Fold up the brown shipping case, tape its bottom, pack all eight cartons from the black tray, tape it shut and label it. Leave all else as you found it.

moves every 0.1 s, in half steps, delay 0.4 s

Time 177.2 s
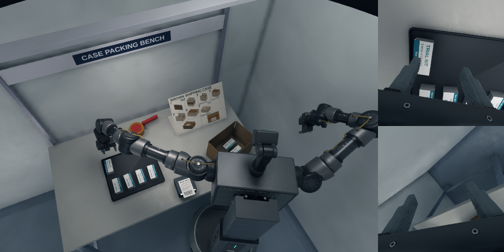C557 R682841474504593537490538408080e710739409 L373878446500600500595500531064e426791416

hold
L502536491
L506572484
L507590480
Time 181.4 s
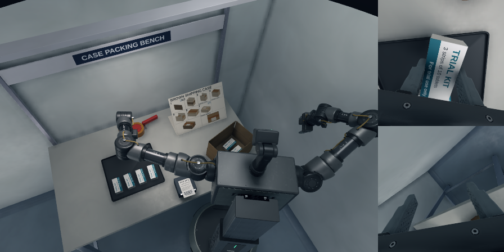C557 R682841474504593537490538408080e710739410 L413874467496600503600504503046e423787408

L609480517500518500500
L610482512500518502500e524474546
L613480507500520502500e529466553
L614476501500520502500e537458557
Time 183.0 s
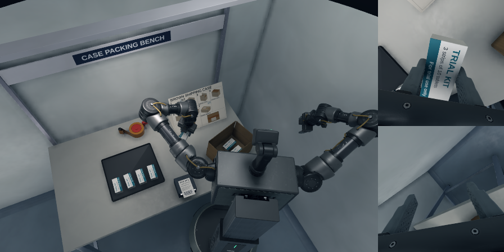C557 R682841474504593537490538408080e710739410 L502856470491599510587512453046e455764449

L611494473500518502500e627484531
L610496471499520504500
L610498469499520504500
L612502468501518504500
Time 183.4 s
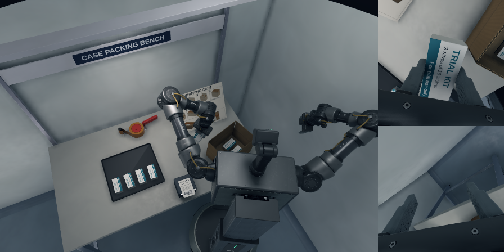C557 R682841474504593537490538408080e710739410 L525854465490599511580514441046e480755461

L604504470500516502500
L563502480500510500500
L523500492
hold
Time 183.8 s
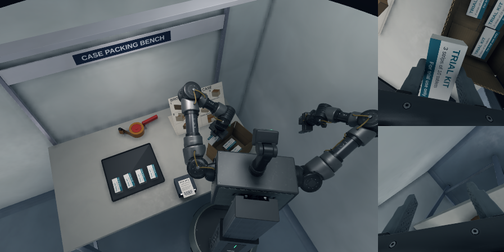C557 R682841474504593537490538408080e710739410 L548853459489599512570516431046e507753466

hold
hold
hold
hold
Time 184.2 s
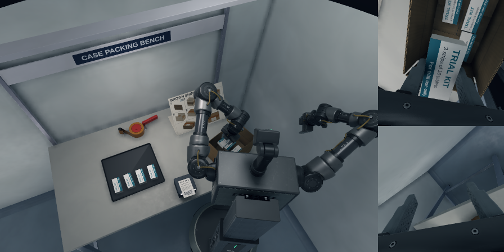C557 R682841474504593537490538408080e710739410 L563853455488598513565518426046e523754466

L502500500
hold
hold
hold
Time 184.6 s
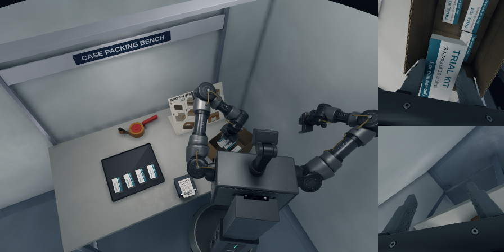C557 R682841474504593537490538408080e710739410 L562853455489599513565517426046e522754466

hold
L500544498
L498588499e523570519
L495612503e522590521
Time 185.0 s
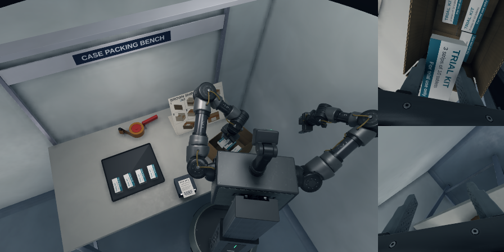C557 R682841474504593537490538408080e710739410 L562853455489599513565517426046e523754466

L494608510500502500500e513590518
L492610508e509596512
L490608509
L490610511
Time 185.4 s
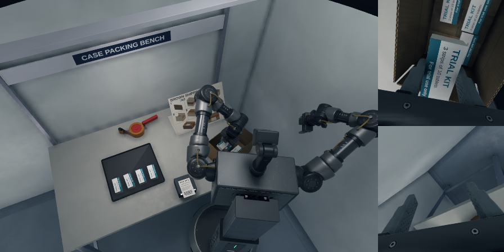C557 R682841474504593537490538408080e710739410 L562868455488598513565517426046e526765469

L489604513
L492580510
L496554507
L499536504e493540496
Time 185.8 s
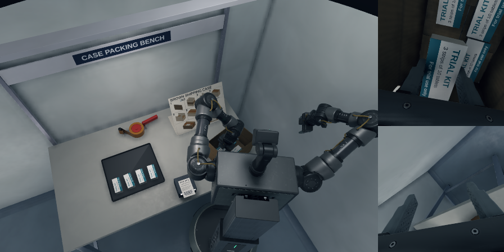C557 R682841474504593537490538408080e710739409 L560891457488599512564517425046e526785471

L497532503502500500514e483546496
L496522501500500500511
hold
hold
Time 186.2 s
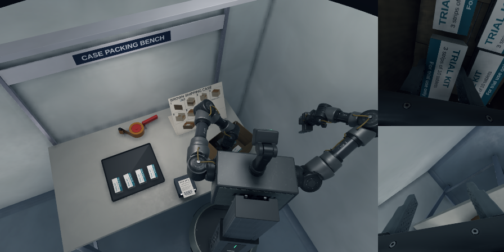C557 R682841474504593537490538408080e710739409 L559903459488599513564517425046e526795471

L502498500
hold
hold
hold
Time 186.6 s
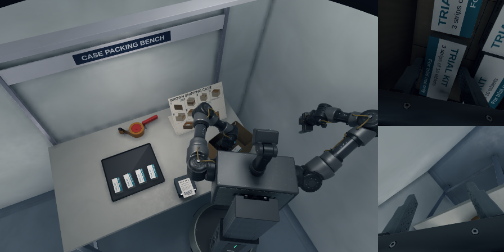C557 R682841474504593537490538408080e710739410 L559907459488599513564517425057e523801470

hold
hold
hold
L498500499
hold
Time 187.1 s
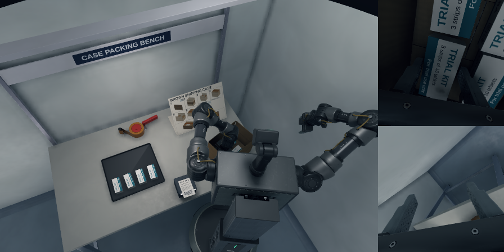C557 R682841474504593537490538408080e710739410 L559907459488598513564517425057e523801470

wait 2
L503462495
L508422492
L510402491
L508402490
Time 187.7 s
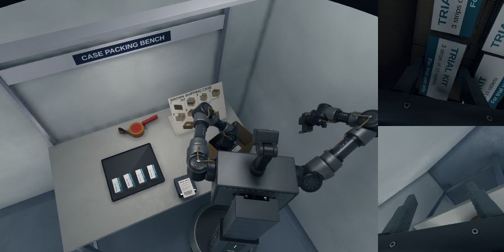C557 R682841474504593537490538408080e710739410 L559907459488599513564517425057e523801470

L507402488e514400499
L507402488e522388490
L508400490e511394487
L508400490e498408484
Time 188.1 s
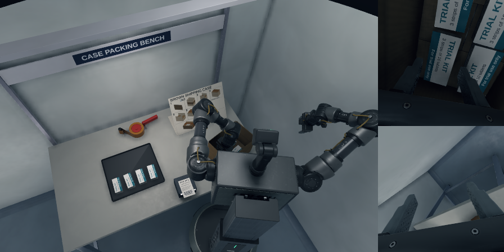C557 R682841474504593537490538408080e710739410 L560894458489599513564517425057e524792471

L507400494e491412482
L503402497e489402474
L500402498e489392464
L500408498e485404463
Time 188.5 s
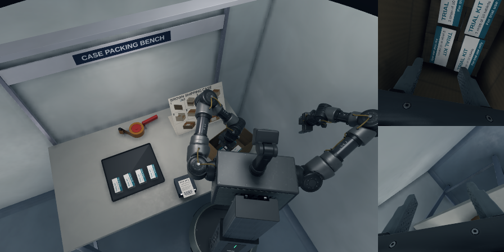C557 R682841474504593537490537408080e710739410 L562874456489598513564517425057e526771470

L501440498
hold
hold
hold
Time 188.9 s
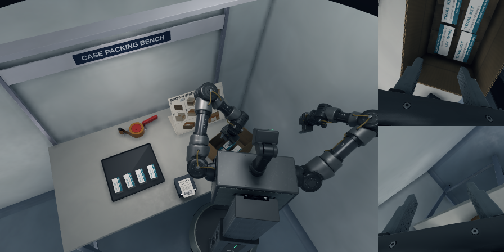C557 R682841474504593537490538408080e710739410 L562853455489598513564517425057e524751464

hold
B500500501
B500500511
B500500526
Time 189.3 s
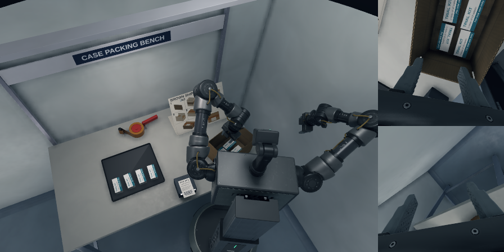C557 R682841474504593537490538408080e710739410 L563846454488598513564517425057e522744461

R497500503 L496500501 B500500537
B500500535
L496500501 B500500523
hold
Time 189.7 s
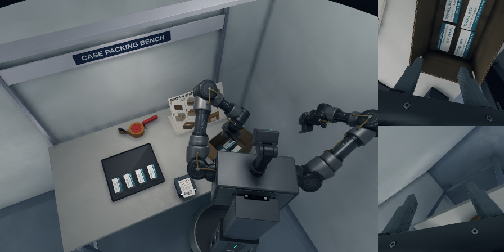C557 R681841475504593537491538408080e710739411 L562846454488598513565517426057e521744461

hold
R507500496
hold
hold
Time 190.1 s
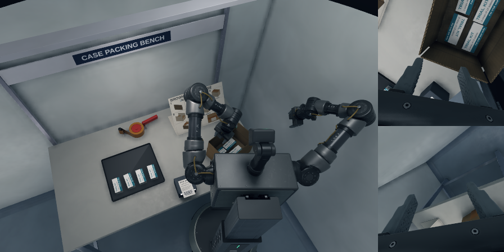C557 R667841486501593537500537407080e703739424 L551846453487599511572517433057e511744455

hold
L500500500
hold
hold
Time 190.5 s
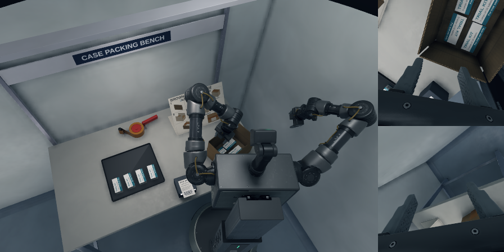C557 R669841485500593538500538407080e703739424 L552846453487598511572517433057e511744455

hold
L456512507500488498507
L415522513501478496500
L392528514500472492500
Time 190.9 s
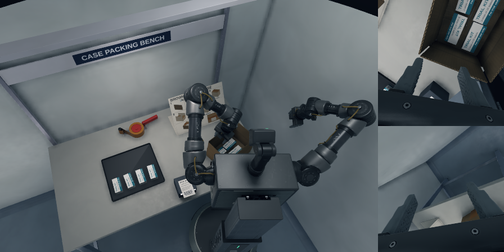C557 R669841485500593538500538407080e703739424 L552846453487598511572517433057e511744455

L388530513500470492500
L392530514501470494500e380526482
L397528515501472496500
L399526517501474496500
